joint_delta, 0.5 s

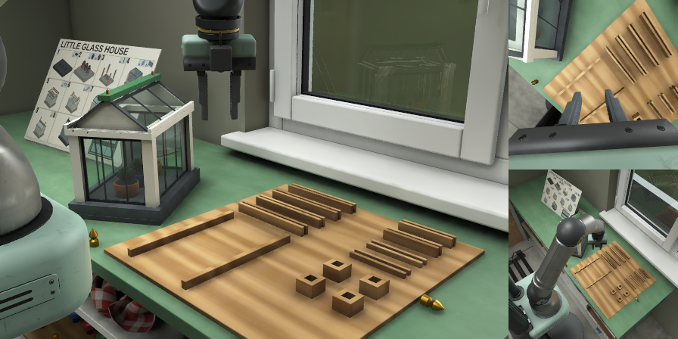R joints 17 26 35 119 -18 37 -25, 474 114 1001, 5 8 -100, 81 -59 -1, 37. Torso joints 588. Camera -117 -582 1209, 66 68 -32, 72 -69 0

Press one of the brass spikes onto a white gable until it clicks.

R700588524504450444244504
